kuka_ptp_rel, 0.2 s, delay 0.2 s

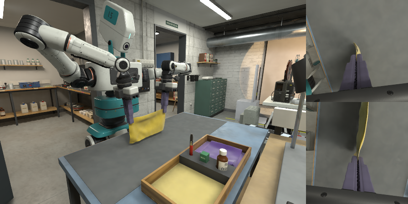R joints 132 40 -125 125 -63 62 -21, 350 -130 137, -1 14 -99, 100 0 -1, 2. L joints 100 43 -90 123 103 -86 -9, 350 117 138, -2 -10 -99, 100 0 -2, 2. Torso joints 373. Base. Camera 892 -532 364, -68 70 -20, 72 70 -1

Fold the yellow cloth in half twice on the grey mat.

R: PTP_REL {A1 -3.70, A2 -1.35, A3 0.11, A4 -5.20, A5 1.49, A6 1.04, A7 -3.89}
R: GRIP(3.6)
L: PTP_REL {A1 -2.04, A2 -1.15, A3 -0.72, A4 -4.91, A5 0.32, A6 0.04, A7 -3.86}
L: GRIP(3.6)
